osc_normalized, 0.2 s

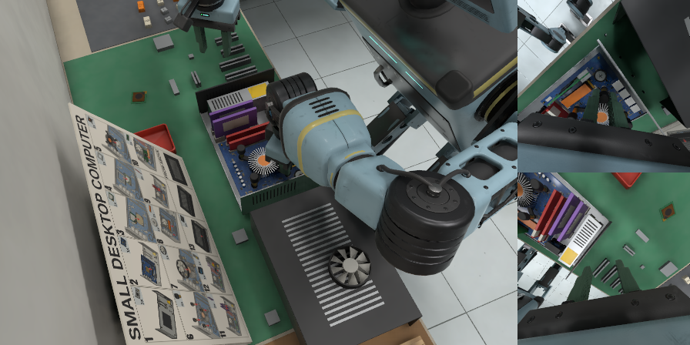R 401 -278 956, -1 0 -100, 70 -71 -1, 43. L 387 -1 858, 0 0 -100, 85 52 0, 17. Base. Camera 668 400 1641, -24 -45 -86, -87 50 -2

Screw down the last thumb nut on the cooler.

[0.000, 0.000, 0.000, 0.000, 0.000, 0.000, 0.22, 0.000, 0.000, 0.000, -0.001, -0.001, -0.721, 0.81, 0.000, 0.000, 0.000]
